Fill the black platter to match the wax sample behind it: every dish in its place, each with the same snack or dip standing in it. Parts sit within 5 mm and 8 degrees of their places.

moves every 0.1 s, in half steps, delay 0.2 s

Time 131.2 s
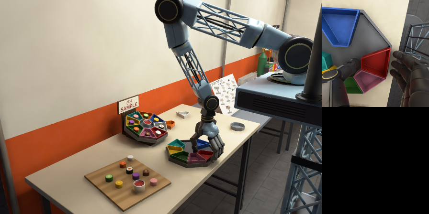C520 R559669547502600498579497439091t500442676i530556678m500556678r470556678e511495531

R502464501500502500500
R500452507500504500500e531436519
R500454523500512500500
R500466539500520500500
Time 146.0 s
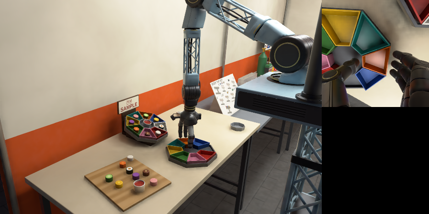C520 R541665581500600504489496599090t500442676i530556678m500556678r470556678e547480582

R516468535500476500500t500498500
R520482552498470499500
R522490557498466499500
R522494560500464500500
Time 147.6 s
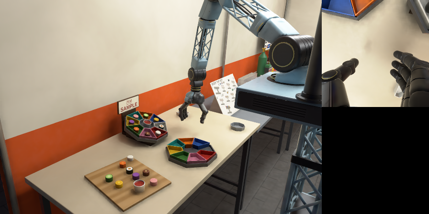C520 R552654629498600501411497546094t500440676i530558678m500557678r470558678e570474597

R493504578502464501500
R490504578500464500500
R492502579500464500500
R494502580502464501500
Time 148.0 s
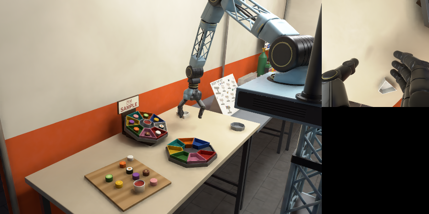C520 R550655648497600500401497516094t500440676i530558678m500557678r470558678e578482605

R497502580502464501500
R493504578502464501500
R491506581502464501500
R487504581502464501500
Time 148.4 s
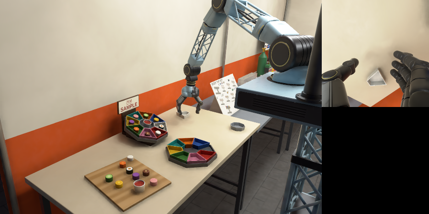C520 R549655664497600500400497491094t500440676i530558678m500557678r470558678e583488611

R487502581500464500500
R489502580500464500500
R490506575502466501500
R493520561502472501500
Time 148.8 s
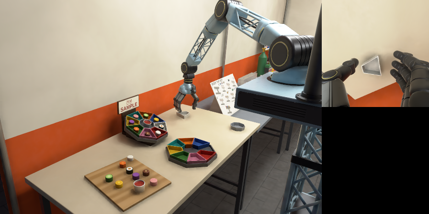C520 R547656681498600498407497464094t500440676i530558678m500557678r470558678e589499617

R493538543502480501500
R496556523502490501500
R501562510
R502548501
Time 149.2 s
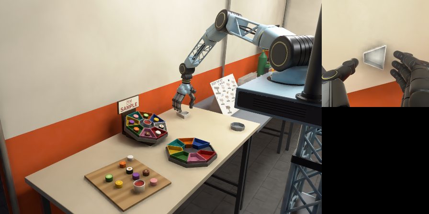C520 R545662694498600498415497447094t500440676i530558678m500557678r470558678e592513622

R501528498
hold
hold
hold
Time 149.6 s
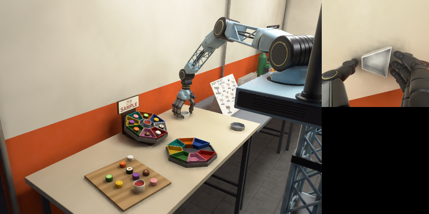C520 R545671694498600498416497447094t500440676i530558678m500557678r470558678e591523623

R500500500
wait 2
Rt500502500i500498500m500498500r500498500
Rt500506500i500495500m500495500r500495500
hold
Rt500504500i500495500m500495500r500495500
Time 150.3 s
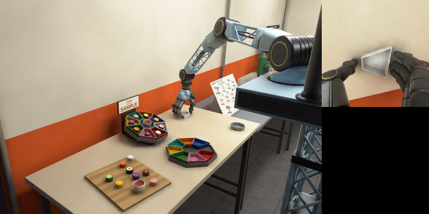C520 R545671694498600499415497447091t500442676i530556678m500556678r470556678e591523623

Rt500505500i500495500m500495500r500495500
Rt500505500i500495500m500495500r500495500
Ri500495500m500495500r500495500
Rt500505500i500495500m500495500r500495500
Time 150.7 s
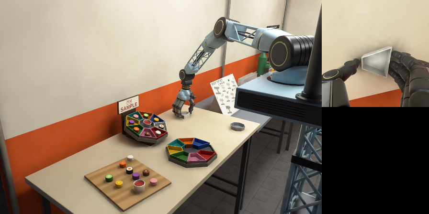C520 R545671694498600499415497447079t500447676i530550678m500550678r470550678e591523623

Rt500505500i500495500m500495500r500495500
Rt500505500i500495500m500495500r500495500
Rt500501500i500499500m500499500r500499500
Rt500505500i500498500m500498500r500498500
Rt500510499i500496500m500496500r500496500
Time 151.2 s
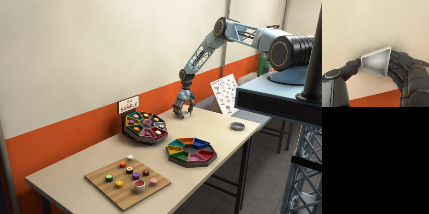C520 R545671694498600499415497447070t500452676i530546678m500546678r470546678e591523623

Rt500513498i500494499m500494499r500494499
hold
Rt500513498i500493499m500493499r500493499
R499490497
R499476497
R499456497
R499446495500502500500
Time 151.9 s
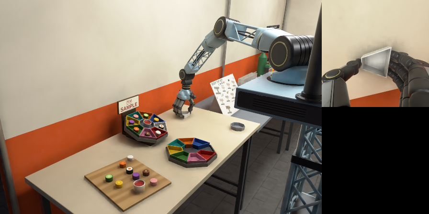C520 R545669694498600499415497447070t500452676i530545678m500545678r470545678e591520623

R501446487500510500500
R505458475500518500500
R507476465498526499500
R507490457498532499500
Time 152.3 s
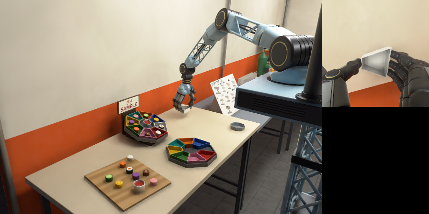C520 R546658691497600499412497453070t500452676i530545678m500545678r470545678e591508621

R503496455500534500500
R503496455500536500500
R506498455498536499500
R505498452498536499500
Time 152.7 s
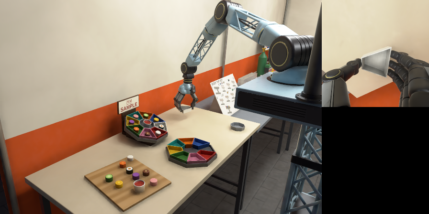C520 R547657681497600500403497477070t500452676i530545678m500545678r470545678e588500617

R507500453500536500500
R505500452500534500500
R507500453498534499500
R506498455498536499500
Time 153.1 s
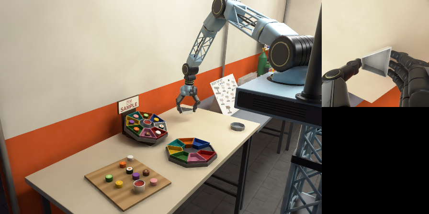C520 R548657671497600501400497505070t500452676i530545678m500545678r470545678e583493613

R505496456500536500500
R506496455500536500500
R506496455498536499500
R509498454498536499500
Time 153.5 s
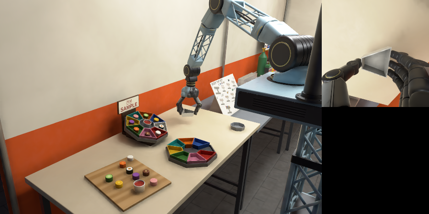C520 R550657662497600501404497529070t500452676i530545678m500545678r470545678e580489610

R509498454500534500500
R508498456500534500500
R507498453500536500500
R507498450498536499500
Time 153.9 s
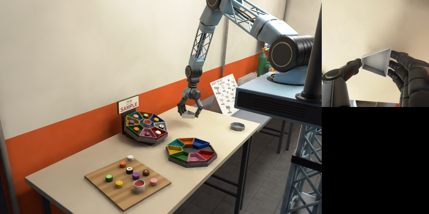C520 R551656651498600502418497556070t500452676i530545678m500545678r470545678e574483604

R505496452498536499500
R506498455500536500500
R504500454500534500500
R504498454500534500500
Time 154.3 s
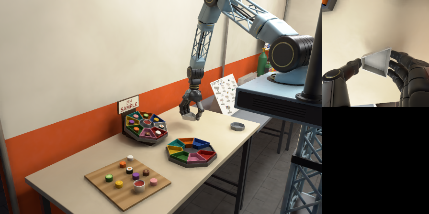C520 R553656641498600502437497577070t500452676i530545678m500545678r470545678e570479600

R507498453500536500500
R509498450498536499500
R508500451498536499500
R506500455500536500500
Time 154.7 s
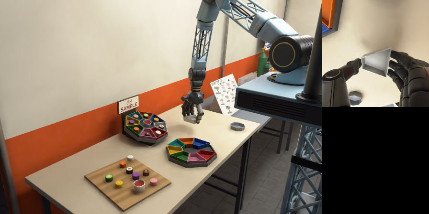C520 R554656632499600503457497590070t500452676i530545678m500545678r470545678e567477596

R505500452500536500500
R507500450500534500500
R505500452500534500500
R507500453498536499500
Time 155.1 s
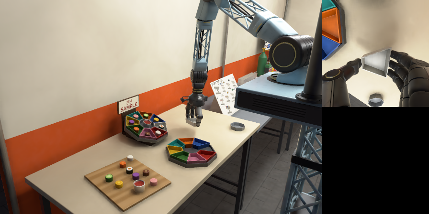C520 R556656620500600503486497599070t500452676i530545678m500545678r470545678e563474592

R508500456498536499500
R506500455500536500500
R505500452500536500500
R505498449500534500500
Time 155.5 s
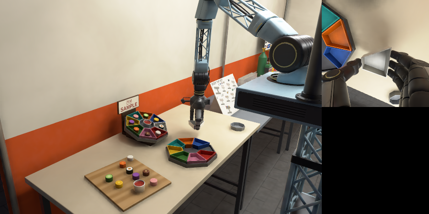C520 R557656611501600503511497599070t500452676i530545678m500545678r470545678e562473590

R504498451500534500500
R506498455500536500500
R505498456500536500500
R506498455500536500500
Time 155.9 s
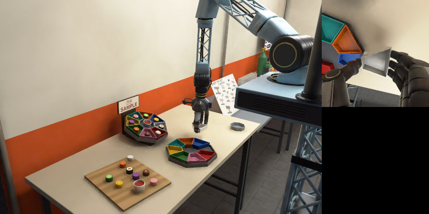C520 R558656599501600503541497591070t500452676i530545678m500545678r470545678e563471590

R504498454500536500500
R506500455499536502500
R508500456497536501500e538506530
R510500457498534499500
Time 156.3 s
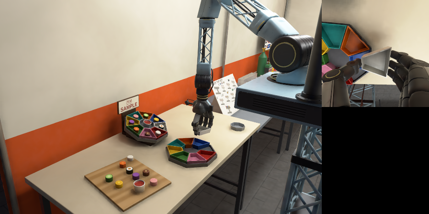C520 R559655589502600503564496576070t500452676i530545678m500545678r470545678e567471593

R509500454500534500500
R507500453500536500500
R509500454499536502500
R506500455499536502500
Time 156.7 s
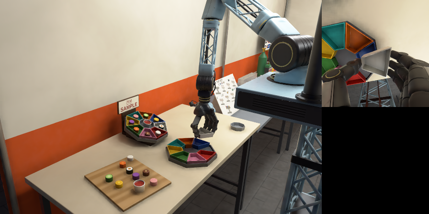C520 R561655579503600502583496556070t500452676i530545678m500545678r470545678e575473599

R506498455500536500500
R506500455500536500500
R506502455499534502500
R506506459499530502500
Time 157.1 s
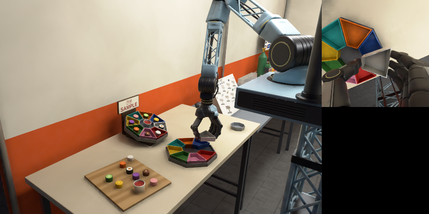C520 R563655570503600501594496535070t500452676i530545678m500545678r470545678e581477604

R504520470500522500500
R501534482500514500500
R498532492
R499524497
